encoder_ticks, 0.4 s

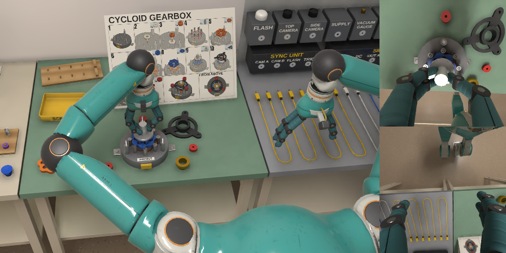R joints 139 66 -47 117 131 -115 7, 346 -136 205, 0 0 -100, 0 100 0, 126, tips 0 -75 146, 12 74 147, -12 74 147. L joints 130 83 -72 99 -72 104 -42, 518 274 103, 0 0 -100, 0 -100 0, 12, tips 0 15 145, 12 -16 147, -12 -12 146. Torso joints 280. Base. Camera -418 302 1081, 68 -12 -72, -13 -99 4
3627,2804,1510,3379,3537,737,2123,126,0,-75,146,12,74,147,-12,74,147,3531,2989,1231,3173,1231,3229,1575,12,0,15,145,12,-16,147,-12,-12,146,280,0,0,2048

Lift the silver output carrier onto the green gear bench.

3626,2804,1510,3380,3537,737,2123,126,0,-75,146,12,74,147,-12,74,147,3581,2978,1236,3113,1245,3287,1550,0,0,-4,136,12,3,139,-12,-1,141,280,0,0,2048
